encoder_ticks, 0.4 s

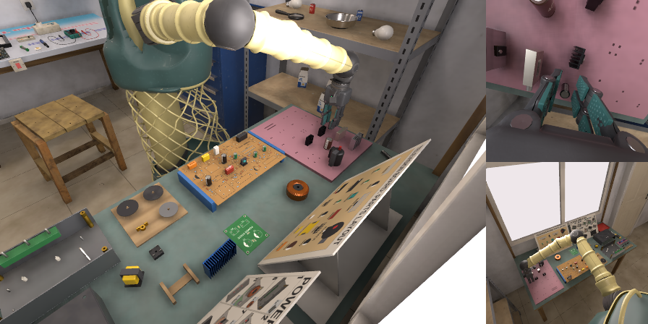R joints 108 42 55 98 101 66 -8, 776 -240 42, 0 0 -100, -84 55 0, 29. Torso joints 580. Base. Camera 644 -1177 629, -18 71 -68, 97 24 0
3280,2531,2670,3164,3200,2800,1959,29,580,0,0,2048

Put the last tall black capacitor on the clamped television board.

3275,2528,2665,3165,3190,2794,1965,32,580,0,0,2048
